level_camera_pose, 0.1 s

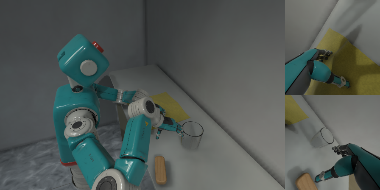R 76 414 375, 8 100 2, 97 -8 24, 63, tips 10 -8 81, 14 69 82, 3 70 83, -8 71 80, -18 68 68. L 56 538 593, 0 100 0, -92 0 -39, 63, tips 10 8 81, 14 -70 82, 3 -74 81, -8 -70 80, -18 -67 69. Camera 546, -2 56 83, 100 3 0
R519604344508600502597492524063t500500500i500500500m500500500r500500500l500500500 L514634398500600500408500461063t500500500i500500500m500500500r500500500l500500500

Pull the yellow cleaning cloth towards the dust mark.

R519604344508600502597492524062t500506500i500496500m500494500r500494500l500496501 L514634398499600500408499461062t500493501i500508501m499509501r500505500l500504501
